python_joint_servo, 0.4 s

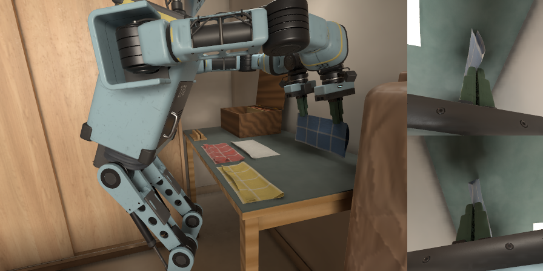R joints 119 7 -102 64 -92 80 -53, 621 -46 926, 16 -8 -98, -93 -35 -12, 2. L joints 115 28 -95 91 84 -77 -6, 564 107 927, 16 -8 -98, 93 34 12, 2. Torso joints 424. Base. Camera 270 -787 1073, -12 96 -24, 99 11 -6
right.servo_j([2.070, 0.126, -1.783, 1.116, -1.600, 1.396, -0.917])
right.gripper.move(0.002)
left.servo_j([2.011, 0.493, -1.655, 1.593, 1.473, -1.345, -0.111])
left.gripper.move(0.002)
torso.move(0.424)
base.move(0.000, 0.000, 0.000)

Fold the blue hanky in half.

right.servo_j([2.060, -0.003, -1.758, 1.066, -1.622, 1.353, -0.831])
right.gripper.move(0.000)
left.servo_j([2.046, 0.676, -1.696, 1.742, 1.413, -1.354, -0.132])
left.gripper.move(0.000)
torso.move(0.423)
